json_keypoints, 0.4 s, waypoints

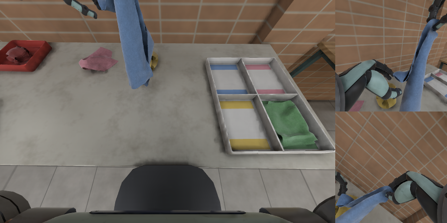R 546 85 447, 35 6 -94, 94 -8 34, 0, tips 12 38 102, 18 48 105, 4 46 104. L 552 182 315, 0 -75 -66, -99 8 -9, 33, tips 12 -17 104, 18 -63 105, 3 -63 105. Base. Head 0 49. Camera 193 2 447, 46 0 -89, 0 -100 0
{"right": {"points": [504.8, 77.9, 559.7, 536.9, 85.5, 443.9, 555.6, 83.9, 450.7], "thumb": [12.5, 37.9, 102.2], "index": [17.5, 47.9, 104.8], "middle": [4.1, 46.0, 103.7]}, "left": {"points": [551.7, 272.2, 394.9, 525.3, 184.4, 313.0, 578.4, 180.3, 317.7], "thumb": [12.4, -16.5, 104.4], "index": [18.1, -62.5, 105.3], "middle": [3.4, -62.6, 105.1]}, "base": [0.0, 0.0, 0.000], "head": [0.000, 0.849]}

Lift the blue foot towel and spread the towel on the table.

{"right": {"points": [504.8, 77.6, 559.8, 537.0, 85.2, 444.0, 555.7, 83.7, 450.8], "thumb": [14.4, 49.6, 97.1], "index": [16.8, 37.7, 100.3], "middle": [3.4, 43.6, 102.2]}, "left": {"points": [551.8, 272.0, 394.9, 520.6, 184.6, 312.6, 583.3, 179.8, 318.1], "thumb": [12.4, -11.3, 104.5], "index": [18.1, -67.3, 105.3], "middle": [3.4, -67.3, 105.0]}, "base": [0.0, 0.1, 0.000]}
